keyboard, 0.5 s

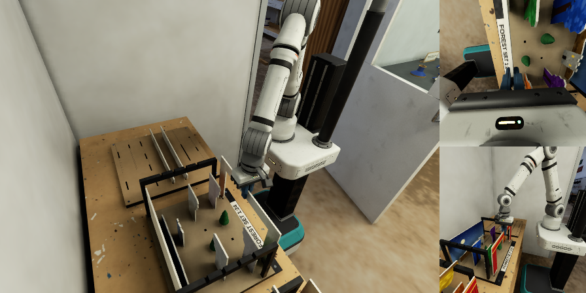R 124 626 522, 0 100 0, -89 0 -45, 4. Base. Camera 816, 4 63 77, 100 -6 0

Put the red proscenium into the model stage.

> f4 s3 x4
